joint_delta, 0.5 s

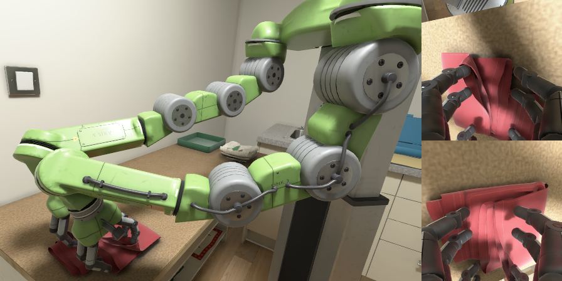R joints -22 59 5 18 130 123 -65, 593 -28 45, -23 -22 -95, -68 -66 31, 60, tips 18 -38 147, 18 38 147, -18 38 147, -18 -38 147. L joints -9 11 44 46 137 150 -4, 506 58 44, -28 -26 -93, 67 64 -38, 60, tips 19 38 147, 18 -38 147, -18 -38 147, -18 38 147. Torso joints 703. Base. Camera 417 529 466, -23 -93 -28, -97 21 10

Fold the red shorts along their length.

R506333721545450597424501t500499500i500501500m500501500r500500500 L483457577510438540483499t500500500i500500500m500500500r500500500 B500500500
